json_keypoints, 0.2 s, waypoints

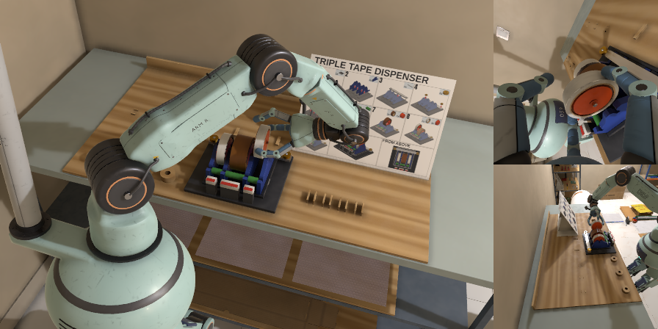R 379 -191 179, -4 94 -34, 2 -34 -94, 88, tips 0 -46 147, 51 21 146, -50 21 147. Base. Camera -612 -445 1035, 69 21 -69, 32 -95 3
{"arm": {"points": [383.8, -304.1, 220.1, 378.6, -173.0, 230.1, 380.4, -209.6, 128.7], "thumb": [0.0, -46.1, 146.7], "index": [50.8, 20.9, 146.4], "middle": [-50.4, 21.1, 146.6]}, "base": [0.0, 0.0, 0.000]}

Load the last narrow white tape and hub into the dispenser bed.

{"arm": {"points": [384.2, -303.7, 214.6, 379.7, -175.1, 217.3, 381.1, -206.7, 130.1], "index": [33.1, 19.2, 146.0], "middle": [-33.7, 19.2, 146.1]}, "base": [0.0, -0.1, 0.000]}
